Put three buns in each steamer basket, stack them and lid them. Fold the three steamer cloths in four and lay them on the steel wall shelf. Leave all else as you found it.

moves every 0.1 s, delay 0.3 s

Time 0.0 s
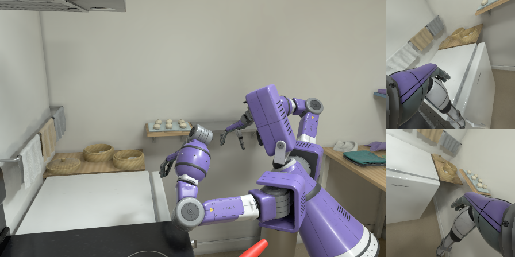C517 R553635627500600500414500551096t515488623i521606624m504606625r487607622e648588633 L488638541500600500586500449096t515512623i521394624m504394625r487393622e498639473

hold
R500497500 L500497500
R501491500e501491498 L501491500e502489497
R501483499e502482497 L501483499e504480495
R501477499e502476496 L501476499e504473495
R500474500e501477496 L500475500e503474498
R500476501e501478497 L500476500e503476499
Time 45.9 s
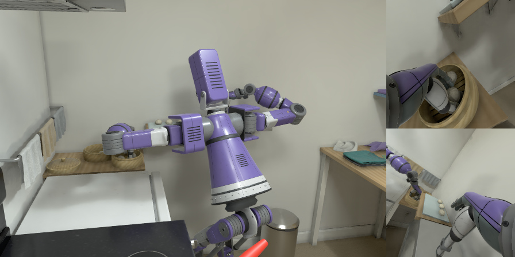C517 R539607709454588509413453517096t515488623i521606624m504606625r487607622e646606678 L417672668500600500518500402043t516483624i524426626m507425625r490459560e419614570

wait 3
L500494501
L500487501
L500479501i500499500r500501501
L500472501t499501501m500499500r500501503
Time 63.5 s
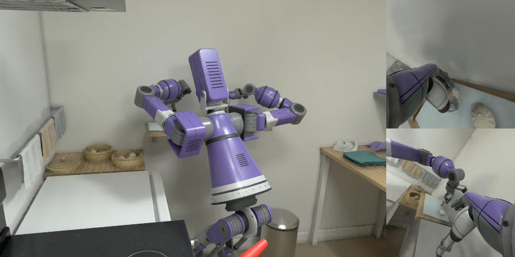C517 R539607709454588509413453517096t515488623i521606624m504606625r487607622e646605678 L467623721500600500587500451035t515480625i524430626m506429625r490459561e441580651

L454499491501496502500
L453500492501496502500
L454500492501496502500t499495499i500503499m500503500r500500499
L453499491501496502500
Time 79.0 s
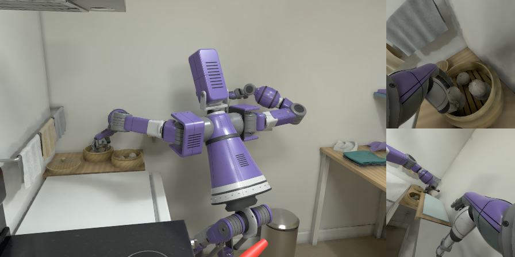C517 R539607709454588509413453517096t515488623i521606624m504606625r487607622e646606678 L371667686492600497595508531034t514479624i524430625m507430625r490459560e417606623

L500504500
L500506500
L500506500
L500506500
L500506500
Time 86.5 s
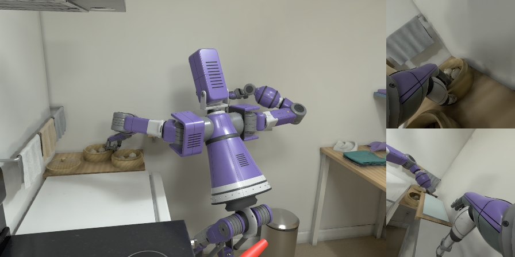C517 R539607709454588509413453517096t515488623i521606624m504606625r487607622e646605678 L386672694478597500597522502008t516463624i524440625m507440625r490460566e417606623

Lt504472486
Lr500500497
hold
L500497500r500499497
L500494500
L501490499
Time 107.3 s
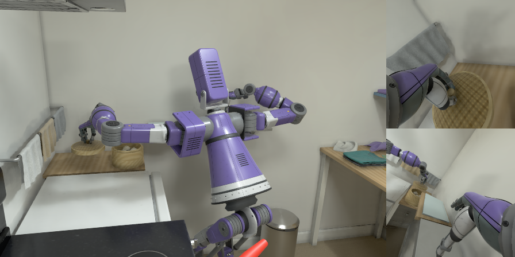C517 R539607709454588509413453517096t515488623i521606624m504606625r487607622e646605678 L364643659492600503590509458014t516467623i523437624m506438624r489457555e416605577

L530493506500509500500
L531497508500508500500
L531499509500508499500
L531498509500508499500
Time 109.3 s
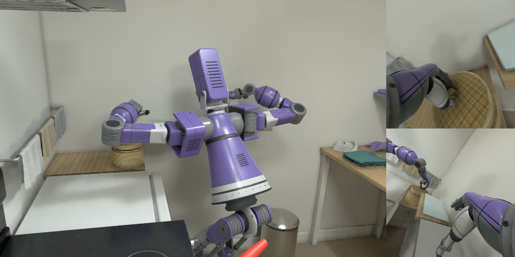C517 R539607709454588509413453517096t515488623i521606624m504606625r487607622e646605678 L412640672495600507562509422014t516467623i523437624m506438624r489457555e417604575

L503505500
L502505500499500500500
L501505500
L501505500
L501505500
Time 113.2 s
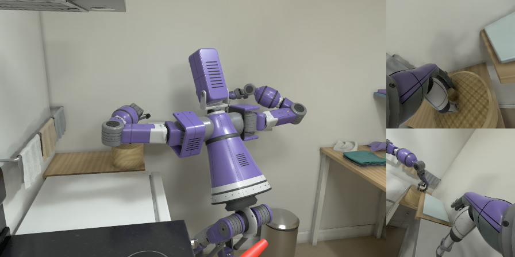C517 R539607709454588509413453517096t515488623i521606624m504606625r487607622e646605678 L413645672495600504562507422038t515481624i524429625m506428625r490460566e417605576

L514469493508503505500m500499500
L520469490513505507500t500501500i500499500m500499500
L523471489514506508500
L524474489514506508500m500499500
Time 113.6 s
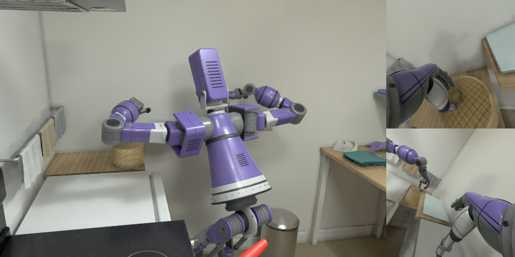C517 R539607709454588509413453517096t515488623i521606624m504606625r487607622e646605678 L414636671494600506561508421037t515480624i524427626m506428625r490460566e417604576

L520478492512505507500i500499500
L513484495508503504500m500499500
L505492498
L501498500501500500500
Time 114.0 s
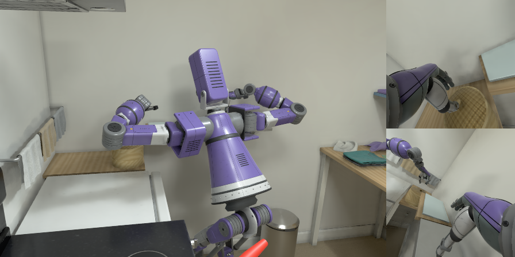C517 R539607709454588509413453517096t515488623i521606624m504606625r487607622e646605678 L423624668483595525553530421039t515480624i524427626m506427625r490460566e420606567

hold
hold
hold
R500498500e499502503 L500498500
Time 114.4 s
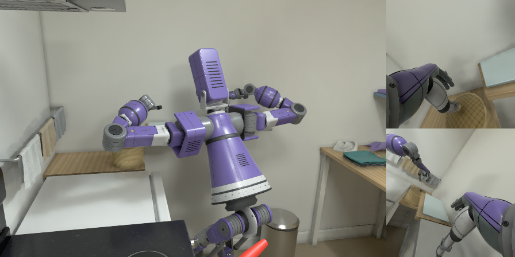C517 R539607709454588509413453517096t515488623i521606624m504606625r487607622e646605678 L426619667480593532550538422039t515480624i524426626m506426625r490460566e421606565

R500491500e497507509 L501491500e500492500
R501482499e496505514 L501481500e500484500
R501474499501500500500e495498515 L500474500500500501500e500479500
R500477500e496492510 L500476499e500480499
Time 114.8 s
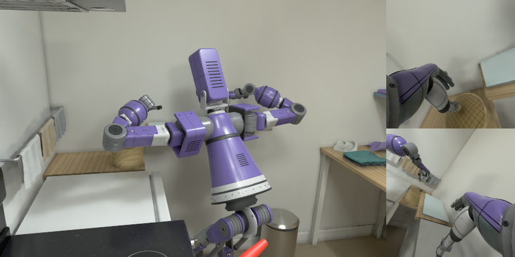C517 R539607709454588509413453517096t515488623i521606624m504606625r487607622e646605678 L426619667480593532550538422039t515480624i524426626m506426625r490460566e421606565

R499481500e497489506 L500481499e501482499
R500484500500500500500e499489503 L500485500e500483498
R500483499e499488503 L500483500501500500500e500482498
R500483500e499487502 L500483500e501482498
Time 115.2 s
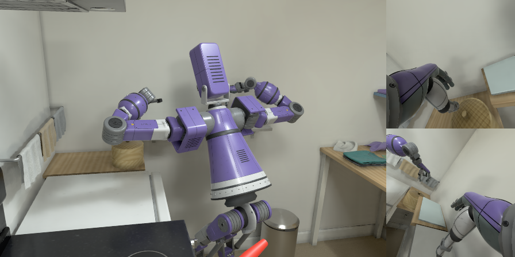C517 R539597708454588509413453516096t515488623i521606624m504606625r487607622e644605684 L426609667479592533549539422039t515480624i524426626m506426625r490460566e421599565

R500484500e499486502 L500484500e501482498
R500486501e499488502 L500487501e500482499
R499490501e498491502 L500491501499500499500e500483498
R499497501499500500500e498496501 L500497501e500488498
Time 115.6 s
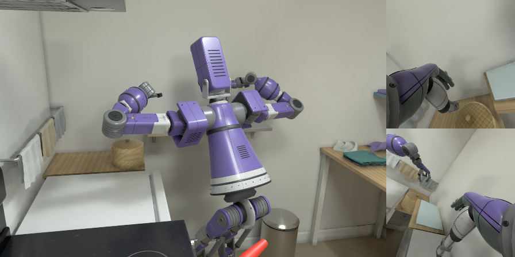C517 R539590708454588510413453516096t515488623i521606624m504606625r487607622e643600685 L426602667479592533549539422039t515480624i524426626m506426625r490460566e421591565

Le500495499
L500502500e499501500
Le499501500
Le499501500
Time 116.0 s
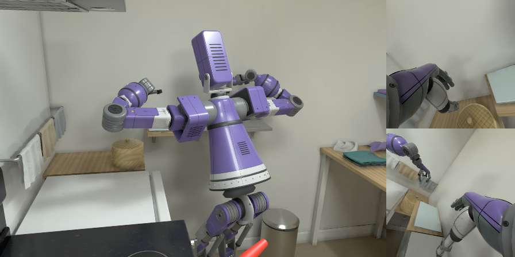C517 R539587709454588509413453517096t515488623i521606624m504606625r487607622e643596686 L426599667480593532550538422039t515480624i524426626m506426625r490460566e422585564

hold
hold
B500500501
B499500506
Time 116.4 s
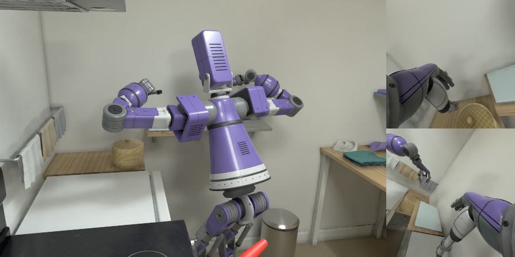C517 R539587709454588509413453517096t515488623i521606624m504606625r487607622e643596686 L426599667480593532550538422039t515480624i524426626m506426625r490460566e422585564

B498501514
B497502523
B497503532
B496504541
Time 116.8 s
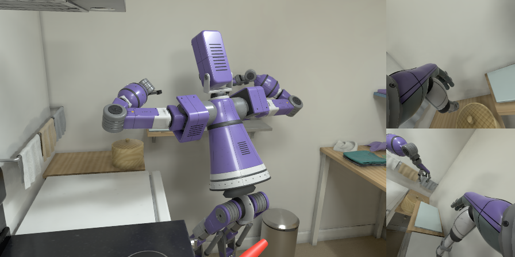C517 R538587708454588508413453515096t515488623i521606624m504606625r487607622e641596687 L425599665480593532551538423039t515480624i524426626m506426625r490460566e423585562

B494504550
B493504557
B492505563
B492505569
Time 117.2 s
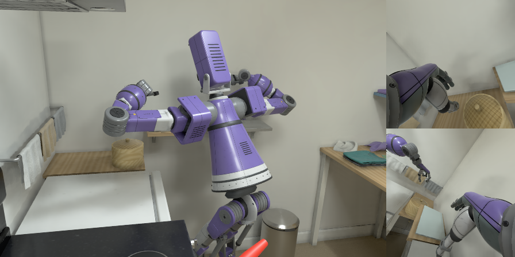C517 R528587706453588503412453507096t515488623i521606624m504606625r487607622e635596693 L420599652477593530558538428039t515480624i524426626m506426625r490460566e426585551

B491506574
B491506578
B490506582
B490506584
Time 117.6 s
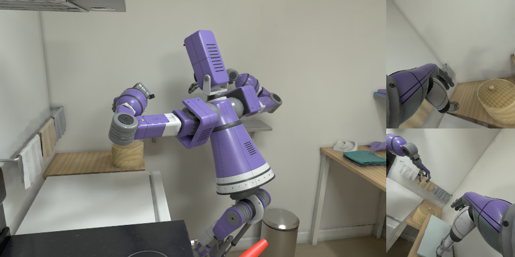C517 R510587697453588494412453490096t515488623i521606624m504606625r487607622e618596704 L414599624472592525571538440039t515480624i524426626m506426625r490460566e438585528

B490506585
B490506587
B490506585
B490507583
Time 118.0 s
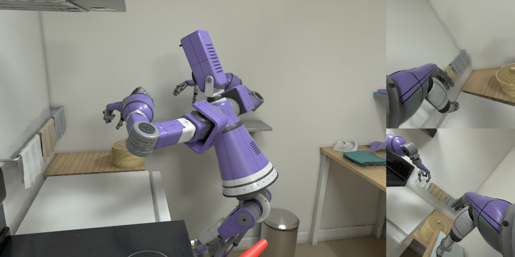C517 R490587682456588484417453470096t515488623i521606624m504606625r487607622e594596714 L414599589466592518583538458039t515480624i524426626m506426625r490460566e460585501

B490507582
B490506578
B491505571
B492505567
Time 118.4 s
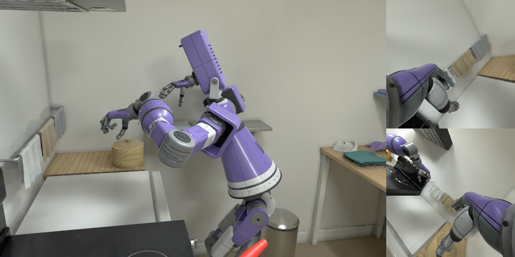C517 R473587662461588473427453451096t515488623i521606624m504606625r487607622e566596719 L422599553463592509590538480039t515480624i524426626m506426625r490460566e488585479

B493504560
B494504553
B495504546
B496503538
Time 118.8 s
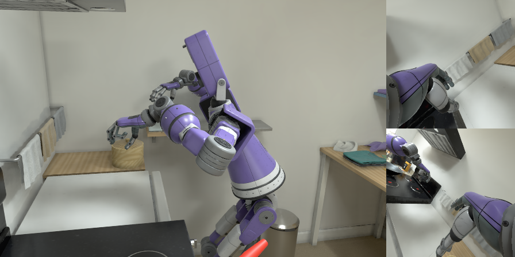C517 R464587643468588466438453437096t515488623i521606624m504606625r487607622e542596717 L436599526462592501592538499039t515480624i524426626m506426625r490460566e517585466

B497502529
B498502520
B498501511
hold
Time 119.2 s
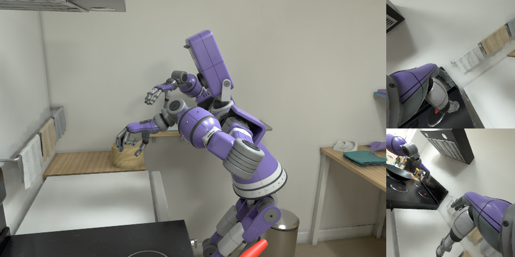C517 R460587630472588462447453429096t515488623i521606624m504606625r487607622e527596713 L447599510462592497592538511039t515480624i524426626m506426625r490460566e537585461

hold
hold
hold
hold
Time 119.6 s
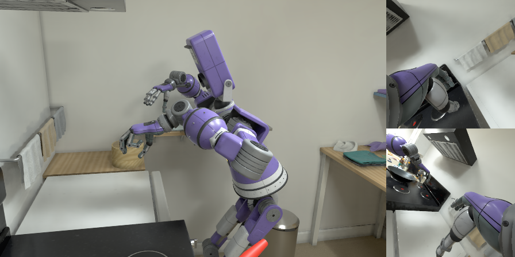C517 R459587627473588461449453428096t515488623i521606624m504606625r487607622e523596712 L450599507462592496592538513039t515480624i524426626m506426625r490460566e543585460

hold
hold
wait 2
L500500502501500500500
L499501506504500500500
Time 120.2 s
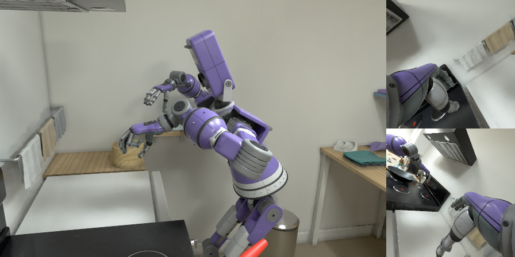C517 R459587627473588461449453428096t515488623i521606624m504606625r487607622e523596712 L450599507462592495592538513039t515480624i524426626m506426625r490460566e542585460

L498501512509501499500
L497501518514502498500
L497500524519502497500
L497500530524501496500
L497498537529501494500
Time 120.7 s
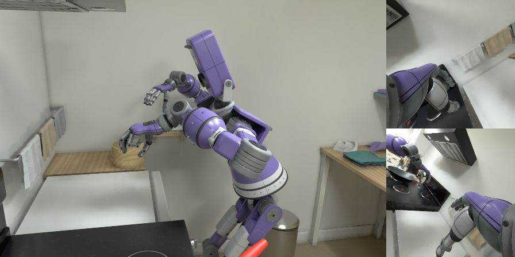C517 R459587627473588461449453428096t515488623i521606624m504606625r487607622e523596712 L450600511463593504592536516039t515480624i524426626m506426625r490460566e542585460

L498495542534501492500
L499491545539500489500
L500486546543499485500
L501481546545498482500
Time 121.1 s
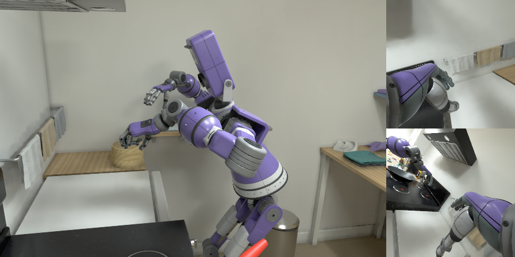C517 R459587627473588461449453428096t515488623i521606624m504606625r487607622e523596712 L448599526469587537594523525039t515480624i524426626m506426625r490460566e538584461

L500474546550497478500
L498469543553496473500
L495465536554495469500e482497505
L492462530555495465500e482497505
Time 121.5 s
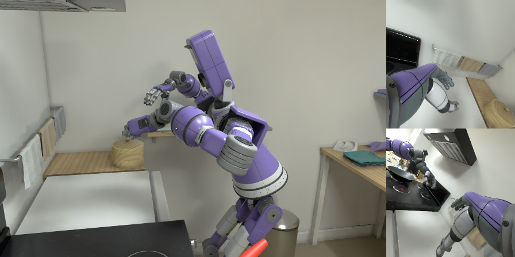C517 R459587627473588461449453428096t515488623i521606624m504606625r487607622e523596712 L448591547482553583594485530039t515480624i524426626m506426625r490460566e532582461

L487459523558495460500
L482462516558496456500
L476464508557497455500
L470467503559498452500
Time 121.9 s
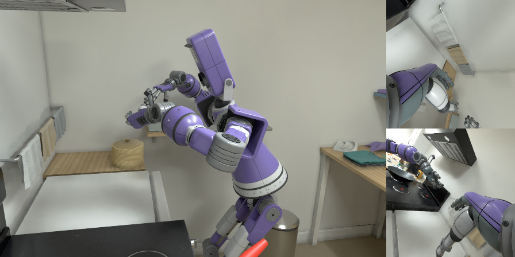C517 R459587627473588461449453428096t515488623i521606624m504606625r487607622e523596712 L445573562483484597573432501039t515480624i524426626m506426625r490460566e524581463

L465472499560499452500
L459478497561501450500
L455487495561501451500e470502516
L454497494560501452500e471499518
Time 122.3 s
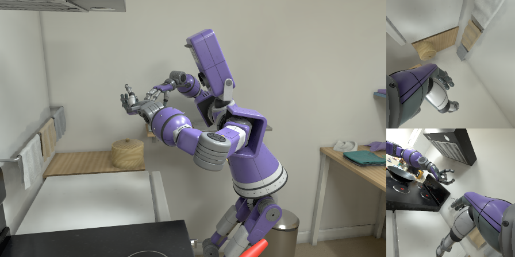C517 R459587627473588461449453428096t515488623i521606624m504606625r487607622e524596712 L433557563451434557525427437039t515480624i524426626m506426625r490460566e515582466

L457508494557500454500e473499519
L459516495556498456500e474500520
L463527497553496459500e475502520
L469531498550494463500e477501520
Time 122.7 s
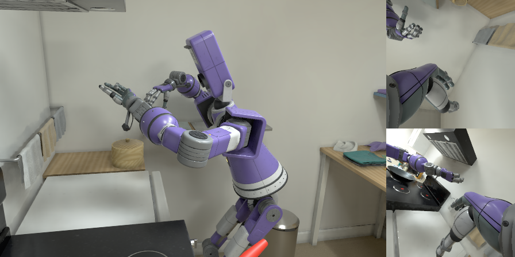C517 R459587627473588461449453428096t515488623i521606624m504606625r487607622e523597712 L413553558410456503496500400040t515480624i524426626m506426625r490460566e502583472

L473537499546493465500e479502520
L481533501540491471500e483501518
L486534502536490474500e484501518
L490534502531489477500e486502516
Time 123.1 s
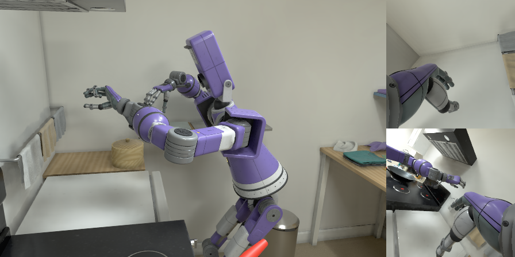C517 R459588627473588461449453428096t515488623i521606624m504606625r487607622e523597712 L398567555402516486522567429040t515480624i524426626m506426625r490460566e492583480

L494532503527489479500e488502515
L497524503522490484500e490500513
L499522502518491487500e492500510
L499518502513493490500e494501508
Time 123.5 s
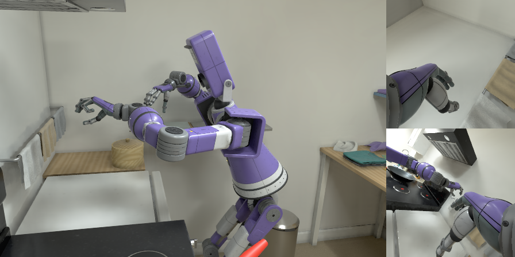C517 R459587627473588461449453428096t515488623i521606624m504606625r487607622e523597712 L393583556417555491555579473040t515480624i524426626m506426625r490460566e485584487

L500509502509495493500e496499506
L501507501505497496500
hold
hold
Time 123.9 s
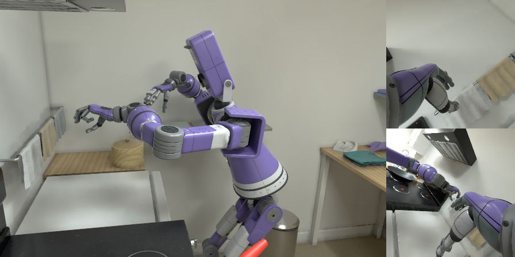C517 R459587627473588461449453428096t515488623i521606624m504606625r487607622e523596712 L393591557428569497569572499040t515480624i524426626m506426625r490460566e481584491

hold
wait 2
Lt500504501i500494501m500498501r500500501
Lt500514502i499484502m499489502r500502515
Lt500524500i498478500m499478501r498490540
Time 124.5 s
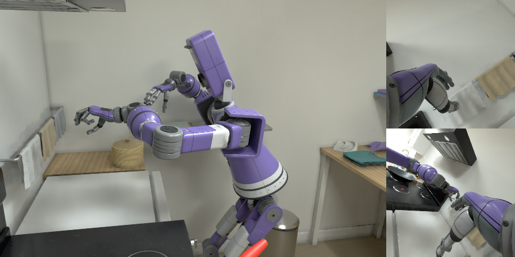C517 R459587627473588461449453428096t515488623i521606624m504606625r487607622e523596712 L393593557429571498571571502040t515480624i524426626m506426625r490460566e481585492

Lt500525498i497479498m498478500r497451553
Lt500519497i498484497m498479498r496434538
Lr499446514
Li500496499
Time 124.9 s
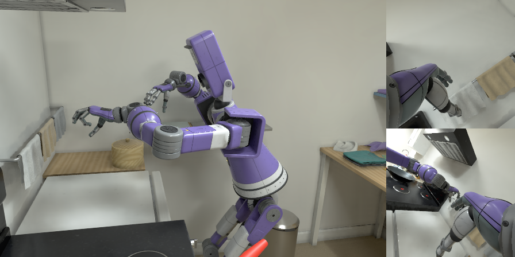C517 R459587627473588461449453428096t515488623i521606624m504606625r487607622e523596712 L393593557429571498571571502075t515498626i522407627m506410627r489458596e481585492

Lr501492498
R499500500t500501500i500499500r500499500 Lt500499500i500501500m500501500r501498499
R494501499500502501500t500506502i500497501m500498500
R487501499499504501500t500502501i500498501m500497500r500498500 Lt500497501i500502501m500503500r500503500
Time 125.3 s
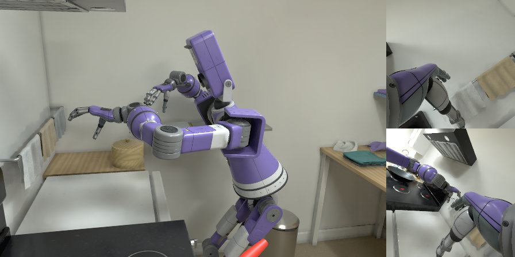C517 R459587627473588461449453428096t515488623i521606624m504606625r487607622e523596712 L393593557429571498571571502096t515512623i521394624m504394625r487395622e481585492

R479502498499506502500t500502501i500498501m500496500r500497500 Li500502501m500503500
R471502497498509503500t500504500i500495500 Lt500494501i500506501m500503500
R464504495498511504500i500496500m500495500r500495500 Lt500496501i500505501m500501500r500505500
R459505495498513505500t500505500i500496500m500495500r500495500 Lt500494501m500501500r500506500
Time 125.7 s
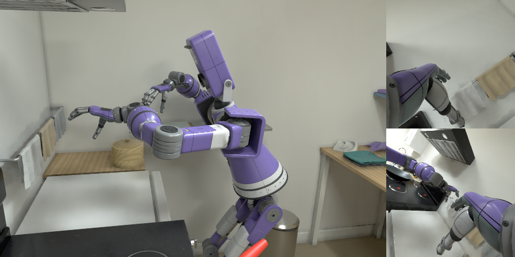C517 R456587627471588462447452430096t515491624i521604625m504604625r488605622e522595712 L393593557429571498571571502096t515510623i521396625m504396625r488396622e481585492

R455505495497514505500t500504500i500496500m500495500r500495500 Lt500498500i500501500m500503500r500502500
R454504495497514505500t500505500i500495500m500495500r500495500 Lt500496500i500506500m500509500r500504500
R455503494497514505500t500505500i500496500m500495500r500495500 Lt500497499i500508499m500511500r500505500
R456504493498514506500t500505500i500496500m500495500r500493500 Lt500494499i500505499m500512500r500508500
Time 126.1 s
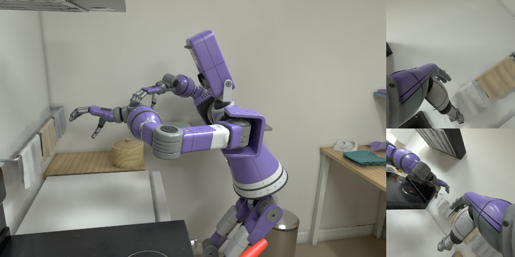C517 R440589624460585465439447441086t515497624i521598625m504598625r488599622e518589711 L393593557429571498571571502090t515504625i521401626m504398625r488402622e481585492

R456504493498514506500t500505500i500495500m500495500r500495500 Lt500496500i500503500m500505500r500505500
R456503493497514506500t500505500i500493500m500492500r500493500e466484484 Lt500493500i500506500m500505500r500507500
R454503494497514505500t500505500m500495500e463489482 Lt500494500m500505500
R454504494497514505500t500507500i500493500m500493500r500493500 Lt500492500i500507500r500507500
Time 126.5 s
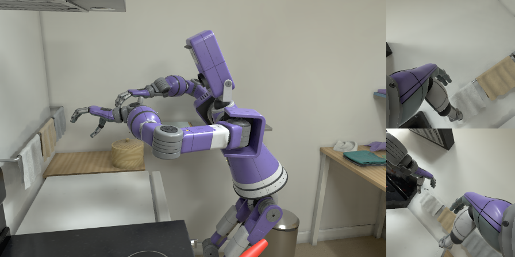C517 R421591621449581471433441455074t515503624i521592625m504592625r488592622e508577707 L393593557429571498571571502074t515499624i521409625m504411625r488408622e481585492

R454503494497514506500t500504500m500495500 Li500505500m500505500r500505500
R455504494497514506500t500506500i500495500m500492500r500495500 Lt500493500i500505500m500505500r500507500
R459503495497512505500i500495500m500495500r500495500 Li500505500m500505500
R467502496498510504500t500504500i500495500m500495500r500495500 Lt500496500i500505500m500505500r500505500
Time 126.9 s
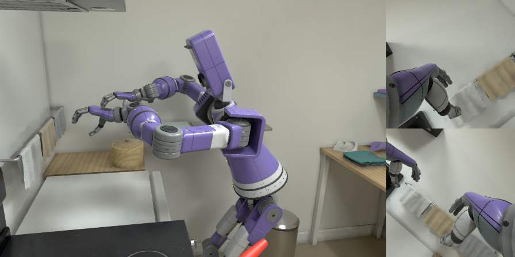C517 R402592618439576478429435471060t515510624i521584625m504584625r488585622e494571700 L393593557429571498571571502060t515491624i521416625m504416625r488415622e481584492

R476501497499508503500t500504500i500495500m500495500r500495500 Lt500496500i500505500m500505500r500505500
R483500497499506503500t500504500i500496500r500496500 Lt500496500i500504500m500504500
Rt500504500r500497500 Lt500496500
R497500500i500498500 Lt500497500i500502500r500501500
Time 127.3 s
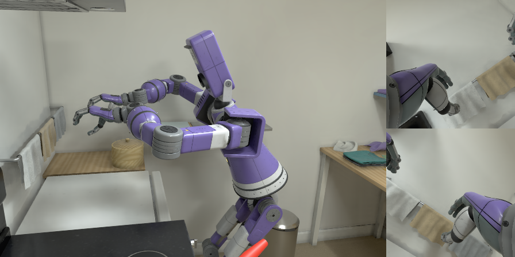C517 R387594616432572486430431485048t515514624i521578625m504577625r488579622e481570690 L393593557429571498571571502048t515485624i521423625m504422625r488422622e481585492

Rt500508499i500495499m500498499 Lt500492499i500505499m500503499
Rt500501500i500499500m500499500 Lt500499500i500501500m500501500
Ri500501500m500501500 Li500499500
R501500501 Lm500499501
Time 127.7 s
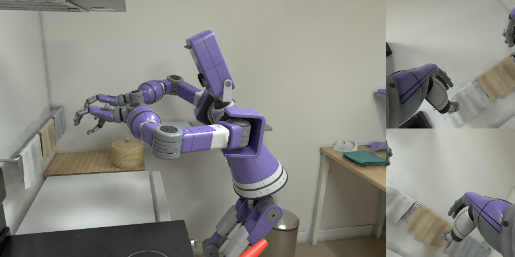C517 R383593615430571488431429488040t515519624i521574625m504574625r488575622e477570686 L393593557429571498571571502040t515481624i521426625m504425625r488425622e481585492

R501498504500501500500m500501500 Lm500499500
R501497507501501500500
R501496510501501500500
R501494514501501500500e509494506
R502492518501501501500e512491507
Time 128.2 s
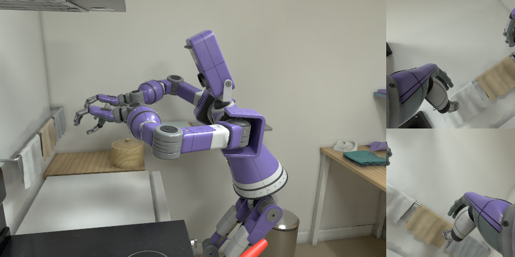C517 R383593616430570488431429488040t515520624i521574625m504575625r488575622e478570687 L393593557429571498571571502039t515480624i521426625m504426625r488425622e481585492

R503491521501502501500e514491508
R505491523501502501500e516492510
R506490527501502500500e518492511
R506490529500503500500e520493512
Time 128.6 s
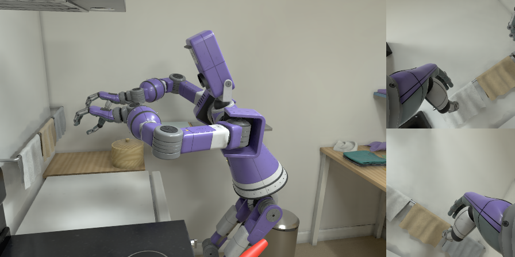C517 R384591622430570490431429488040t515520624i521574625m504575625r488575622e481568689 L393593557429571498571571502039t515480624i521426625m504426625r488425622e481585492

R508492531e522495512
R510491533499503500500e525497514
R512490534498503500500e527498514
R513493533496502500500e526500514
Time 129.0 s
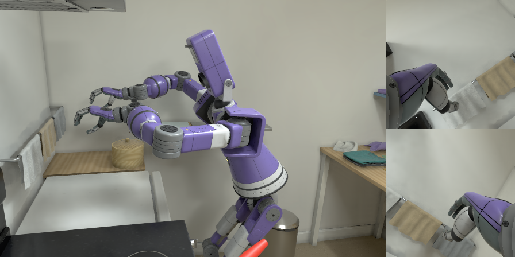C517 R386587632429570493431428490040t515520624i521574625m504575625r488575622e488565694 L393593557429571498571571502039t515480624i521426625m504426625r488425622e481584492

R514495532495502500500e527504514
R515496530494501500500e527507514
R516502526493500499500e526513513
R516499521491499500500e525514512
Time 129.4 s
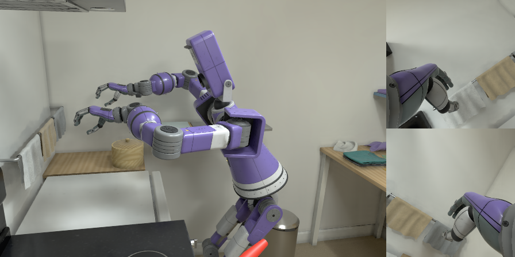C517 R390584646428570493431428494040t515520624i521574625m504575625r488575622e499564700 L393593557429571498571571502039t515480624i521426625m504426625r488425622e481585492

R516503516490498500500e522518511
R515503510489496501500e520521510
R514506503488495501500e516525509
R512508497487494501500e512528507
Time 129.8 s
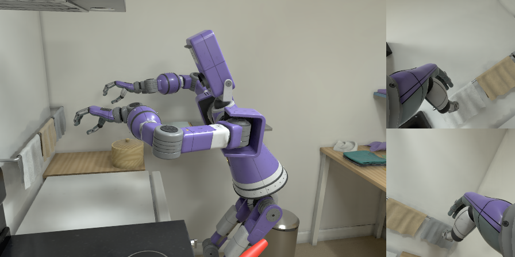C517 R396583657429569486430428502040t515520624i521574625m504575625r488575622e509569706 L393593557429571498571571502039t515480624i521426625m504426625r488425622e481585492

R509507493487494501500e507528505
R505510491488495500500e501529502
R501509490489496500500e496529501
R496514490492498499500
